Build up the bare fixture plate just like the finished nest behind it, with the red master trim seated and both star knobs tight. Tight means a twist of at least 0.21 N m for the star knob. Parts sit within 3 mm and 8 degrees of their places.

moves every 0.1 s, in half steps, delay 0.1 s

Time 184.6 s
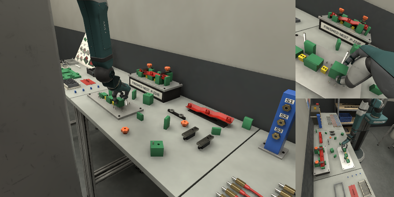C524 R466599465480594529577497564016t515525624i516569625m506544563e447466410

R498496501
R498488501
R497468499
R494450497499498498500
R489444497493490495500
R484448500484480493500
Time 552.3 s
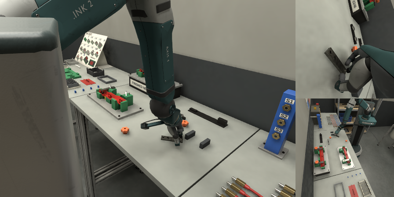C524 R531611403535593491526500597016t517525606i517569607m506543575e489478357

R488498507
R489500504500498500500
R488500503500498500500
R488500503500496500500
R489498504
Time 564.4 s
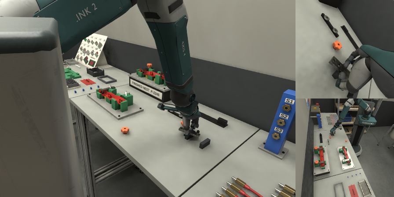C524 R543608410508600495560500580008t518529607i519559608m506545563e493480354

Rt500498500i500502500
Rt500495500i500504500
Rt500494501i500505500
Rt500497500
Rt499500500i500504501
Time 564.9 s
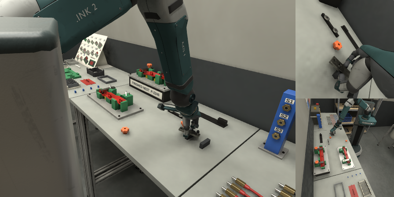C524 R543608410508600495560500580016t518523607i519564608m506545563e493480354

hold
Rt499499499i498508500m500499505
Rt500500499i498508500m500498507
Rm500498507
Rt500501500i498504500m500500506
Rt500499500i498503500m500500505
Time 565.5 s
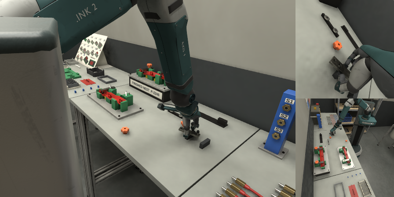C524 R543608410508600495560500580018t517524606i517572608m506543570e493480355

R502498499i499502500
R502494499
R501488502i500499500
R501480502i500497500
R500472500t500501500
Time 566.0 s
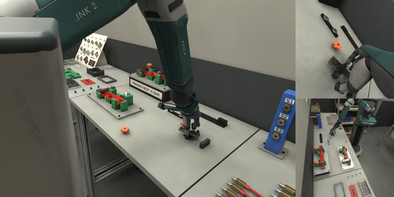C524 R543606410508600495560500580021t517523606i516574608m506543574e493478354

R500464500t500501500i500497500
R500460500
R500464500i500499500
R499472498
R500482500
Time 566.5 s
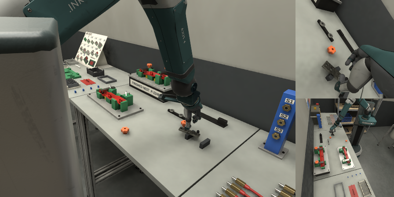C524 R543598410508600495560500580018t517524606i517570608m506543574e490472351

R500492500
hold
hold
Rt500499501i499501502
Rt501494509i498508511
Rt503482517i498521517
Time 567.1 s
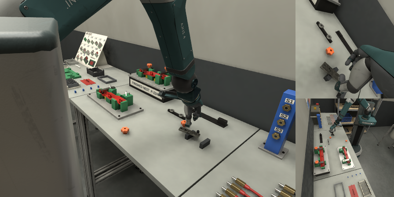C524 R543596410508600495560500580024t517520612i515576615m506543574e490472351

Rt500472516i499528513
Rt500471508i501522505
Rt497482501
Ri501506499
Rt498497499i500504499
hold
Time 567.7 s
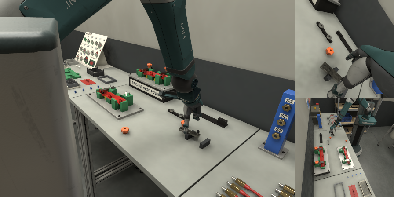C524 R543596410508600495560500580071t516488623i515605624m506543574e490472351

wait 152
R505500493t500509502i500489502
R513500486497500499500t500515502i500484502
R519504480496500498500t500515501i500484501
R522510478t500511500i500488500
R514518485498500497500t500509499i500489500
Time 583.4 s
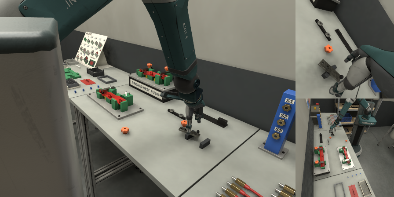C524 R546597407509599493560500580048t516503625i515589625m506543574e491472349

R505524493t500511500i500488500
R499524498t500511500i500488500
R500516500t500511500i500490500
R501508502500500500500t500509500i500495500
Rt500499500
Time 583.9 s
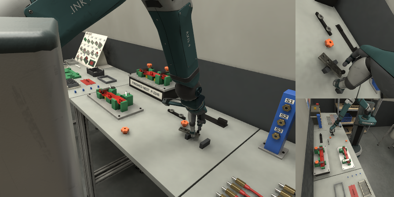C524 R547601405510599492560500580025t516518625i515572626m506543574e493475351

Rt500503499i500493499m500500499
Rt500501500i500498500m500501500
Rt500507499i500494499m500500499
R500504500t500501500i500501500m500500501
R502508499t499502500i499502500
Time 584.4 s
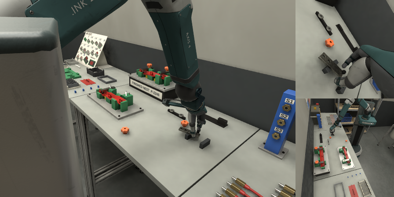C524 R547602406510599492560500580017t516523624i516567625m507543573e493475351

R502512499
R503512501i500502500
R503512501
hold
hold
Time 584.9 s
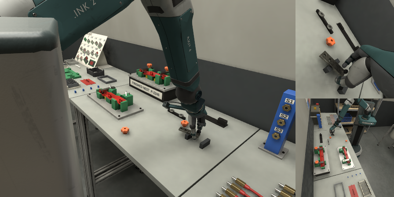C524 R548605406510599492560500580018t515523624i515570625m507543574e494478352

hold
Rt500501500i499499500
Rt500504499i500497499m500500499
R500498500t500503500i500497500m499500500
Rt500503500m500500499
Rt501506499i501495499m500500497
Rt500501500i500499500m500500501
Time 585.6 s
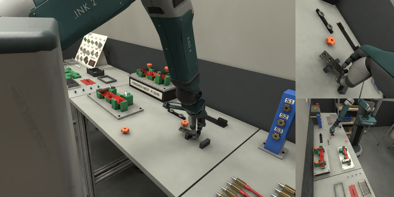C524 R548604406510599492560500580013t515527624i515567625m506543574e494477351

Rt500504499i500496499m500500499
Rt499502501i499499501m500500502
Rt500502501
Rt500502501i500498501
Rt500504500i500496500
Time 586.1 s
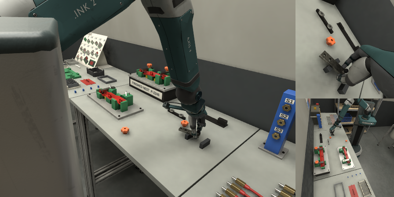C524 R548604406510599492560500580008t515530624i515565625m506543574e494477351

Rt500501500i500495500
Rt500503499i500497499
Rt501507498i501494498m500500498
Rt501512497i502490497m500500497
Rt501512497m500500497
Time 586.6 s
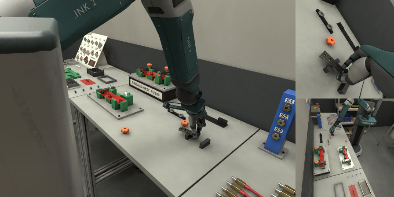C524 R548604406510599492560500580006t515531624i515562625m506543573e494477351

Rm500500497
Ri501490497m500500497
Rm500500497
Rm500500497
hold
Rm500500497
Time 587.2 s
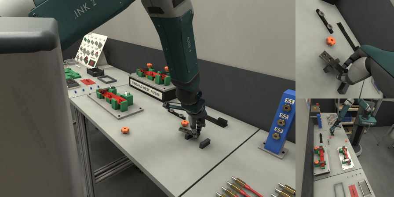C524 R548604406510599492560500580005t515532625i515562625m507544567e494477351

R500498500
R498494501m500500497
R498490501
R498488501
R497488502m500501499
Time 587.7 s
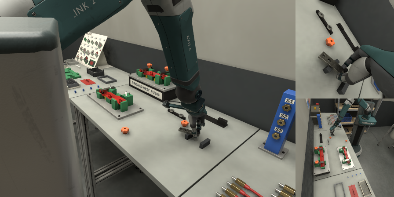C524 R548603406510599492560500580005t515532624i515562625m507544564e494476351

R497486502
R496488505501500502500
R494488506
R494488506
R491488505
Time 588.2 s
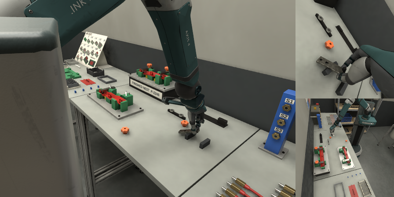C524 R546600407509599493560500580006t515532625i515562625m507545563e492474351

R491488505501500502500
R491488505
R492488507500498500500
R492490507
hold
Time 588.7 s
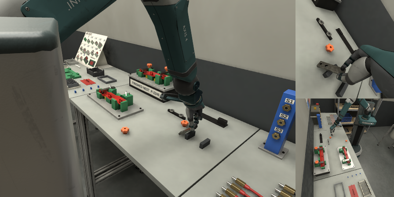C524 R545597408509599493559500581006t515532625i515562625m507545563e490472350

hold
R499498503
hold
hold
R496498500500498500500
R491496501
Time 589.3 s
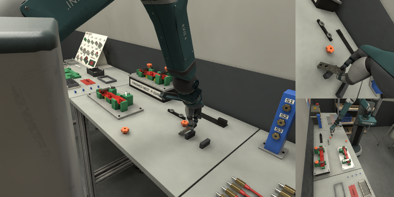C524 R544597409509599493559500581006t515532625i515562625m507545563e490472350

R487492505498492497500
R488490511496488493500
R486488515496484493500
R486488515495484491500
R483490514495482491500
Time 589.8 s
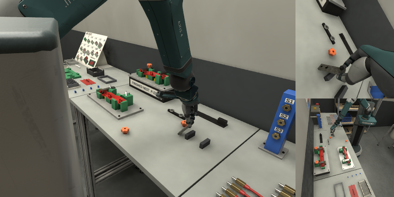C524 R541594411515599491550500587006t515532625i515562625m507545563e488470351

R480494514495482491500
R478496515495482491500
R479496512497482490500
R478494510497482490500
R477496509497484490500
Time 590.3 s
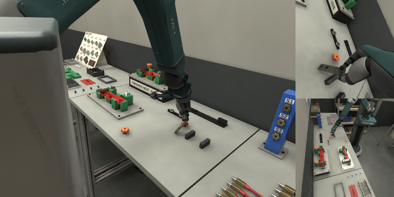C524 R537593414525596491535500594006t515532625i515562625m507545563e485469352

R477498509497484490500
R477500509497482490500
R476502507496482489500
R476502502497482488500
R475500501497482488500
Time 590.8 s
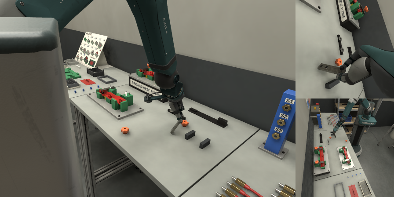C524 R531593416535593493520500598006t515532625i515562625m507545563e482468353

R475502501497482488500
R475504501497482488500
R474508499499484487500
R476508498499484487500
R475510496498482485500
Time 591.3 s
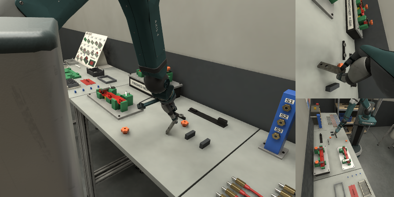C524 R526594416547588498505500600006t515532625i515562625m507545563e480468355

R476510495500482484500
R480512493500484484500
R484512493499488487500
R487510494501490490500
R493506495500494493500
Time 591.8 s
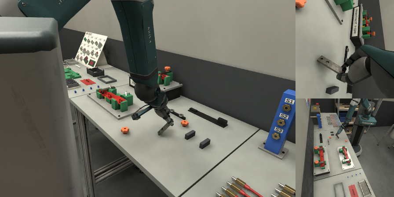C524 R521597414558581505492500600006t515532625i515562625m507545563e479469357

hold
R500500500500500500500
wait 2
Rt500509497i501491497
hold
R503496501499502503500t500508498i501492498
R504490500500504504500
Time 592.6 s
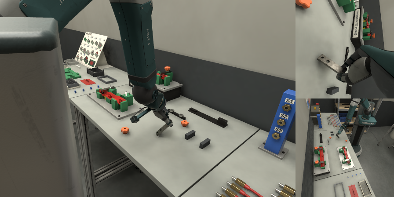C524 R521597414558581504492500600006t515532624i515562625m507545563e479469357

R506484499500506504500t500507498i501493498
R509482499500504504500
R510484501499504503500
R513484502500502500500
R514488501499498494500
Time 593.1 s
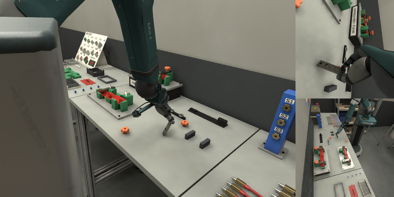C524 R523593414556583502496500600006t515532624i515562625m507545563e478466354

R514490501500494488500t501507498m500500501
R513494499502492483500
R513496499502490480500
R513500499502490480500
R514502501502492480500
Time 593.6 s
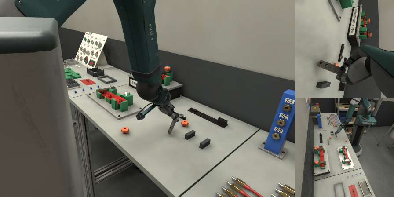C524 R527591415567574508488500599006t515532624i515562625m507544564e480468355

R514502501501492481500
R512500500502492483500
R509500499503494485500
R507500500502496487500
hold
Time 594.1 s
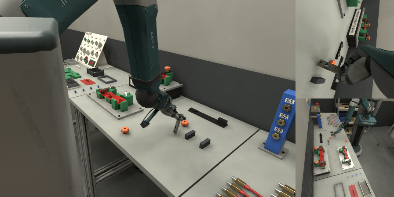C524 R531591415576564513482500598006t515532624i515562625m507544564e482471357

R502500499501500497500
hold
hold
hold
R500502500
R501504502
